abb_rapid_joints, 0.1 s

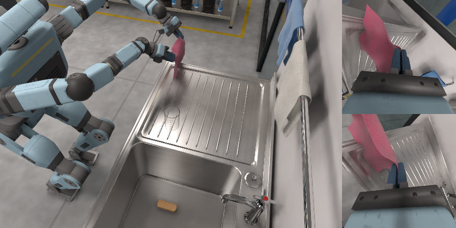R joints 101 -19 -102 64 -130 53 25, 648 327 1050, 74 40 -54, 67 -35 66, 2. L joints 123 75 -122 106 76 -45 -35, 647 505 1060, 72 -8 -68, 67 34 66, 2. Torso joints 217. Camera 944 -663 1831, -19 62 -76, 96 29 0
T_ROB_R: MoveAbsJ [100.7,-19.0,-102.0,63.8,-130.0,53.4,24.6], vmax, fine, tool0;
T_ROB_R: g_MoveTo 1.9;
T_ROB_L: MoveAbsJ [123.0,75.4,-122.1,105.5,75.9,-45.1,-34.8], vmax, fine, tool0;
T_ROB_L: g_MoveTo 2.0;
Set_torso [216.7];

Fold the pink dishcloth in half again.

T_ROB_R: MoveAbsJ [99.0,-19.9,-102.7,59.5,-129.5,50.8,21.7], vmax, fine, tool0;
T_ROB_R: g_MoveTo 0.0;
T_ROB_L: MoveAbsJ [120.4,72.5,-122.0,101.9,76.4,-42.6,-35.4], vmax, fine, tool0;
T_ROB_L: g_MoveTo 0.4;
